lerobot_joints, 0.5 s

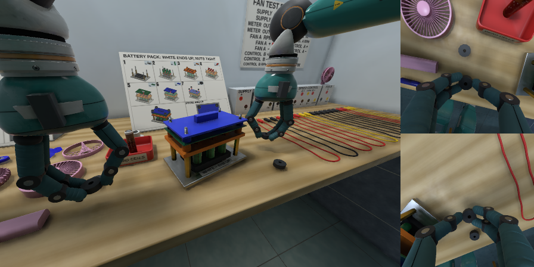R joints 91 66 -74 102 -92 81 -22, 500 -216 50, 0 0 -100, -20 -98 0, 14, tips 0 -15 144, 12 18 146, -12 14 145. L joints 86 60 -68 130 -99 88 26, 362 136 51, 0 0 -100, 46 -89 0, 15, tips 0 16 144, 12 -17 146, -12 -16 146. Torso joints 433. Head -6 25. Camera 195 -9 201, 90 -9 -42, -10 -99 0
{"right_j1.pos": 91.1, "right_j2.pos": 65.8, "right_j3.pos": -74.1, "right_j4.pos": 101.9, "right_j5.pos": -91.8, "right_j6.pos": 80.9, "right_j7.pos": -21.7, "right_grip.pos": 11, "right_thumb_x.pos": 0.0, "right_thumb_y.pos": -15.5, "right_thumb_z.pos": 144.4, "right_index_x.pos": 11.5, "right_index_y.pos": 17.6, "right_index_z.pos": 146.5, "right_middle_x.pos": -11.5, "right_middle_y.pos": 14.1, "right_middle_z.pos": 145.4, "left_j1.pos": 85.8, "left_j2.pos": 60.4, "left_j3.pos": -68.5, "left_j4.pos": 130.0, "left_j5.pos": -99.2, "left_j6.pos": 88.4, "left_j7.pos": 25.7, "left_grip.pos": 12, "left_thumb_x.pos": 0.0, "left_thumb_y.pos": 16.0, "left_thumb_z.pos": 144.3, "left_index_x.pos": 11.5, "left_index_y.pos": -16.6, "left_index_z.pos": 145.8, "left_middle_x.pos": -11.5, "left_middle_y.pos": -16.3, "left_middle_z.pos": 146.0, "t1.pos": 432.7, "pan.pos": -5.9, "tilt.pos": 25.0}

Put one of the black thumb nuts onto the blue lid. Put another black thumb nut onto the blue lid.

{"right_j1.pos": 99.0, "right_j2.pos": 66.7, "right_j3.pos": -69.1, "right_j4.pos": 104.2, "right_j5.pos": -84.7, "right_j6.pos": 90.2, "right_j7.pos": -60.1, "right_grip.pos": 0, "right_thumb_x.pos": 0.0, "right_thumb_y.pos": -8.7, "right_thumb_z.pos": 142.6, "right_index_x.pos": 11.5, "right_index_y.pos": 10.3, "right_index_z.pos": 144.4, "right_middle_x.pos": -11.5, "right_middle_y.pos": 12.0, "right_middle_z.pos": 144.6, "left_j1.pos": 96.0, "left_j2.pos": 55.0, "left_j3.pos": -63.1, "left_j4.pos": 121.1, "left_j5.pos": -88.5, "left_j6.pos": 95.4, "left_j7.pos": 75.9, "left_grip.pos": 0, "left_thumb_x.pos": 0.0, "left_thumb_y.pos": 7.1, "left_thumb_z.pos": 140.2, "left_index_x.pos": 11.5, "left_index_y.pos": -9.2, "left_index_z.pos": 143.0, "left_middle_x.pos": -11.5, "left_middle_y.pos": -7.9, "left_middle_z.pos": 143.2, "t1.pos": 431.6, "pan.pos": -5.9, "tilt.pos": 25.0}
